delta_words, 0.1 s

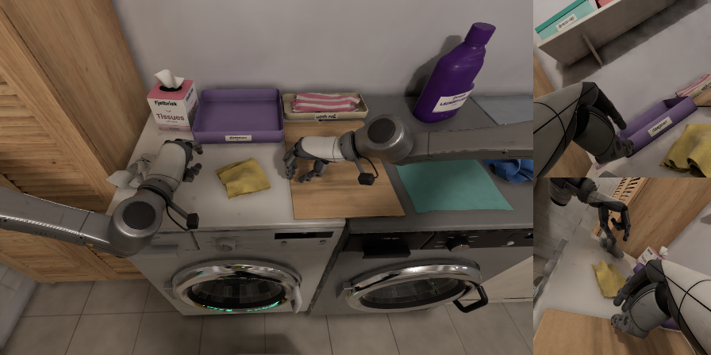R 78 494 435, -28 96 11, -89 -30 35, 12, tips 16 37 134, 25 65 135, 6 65 135, -11 65 131. L -166 445 447, 16 68 72, -11 74 -67, 9, tips 16 -32 134, 16 -68 135, 7 -47 80, -10 -43 71. Base. Head 0 49. Camera 547, 0 75 66, 100 0 0

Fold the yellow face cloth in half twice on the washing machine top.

R right 0 close 1t500500500r500501500 L right 9 down 1 near 3 tipnear 7 ccw 4 tipleft 1 open 4t499503500i500496500m500500500r500500500 B500500500
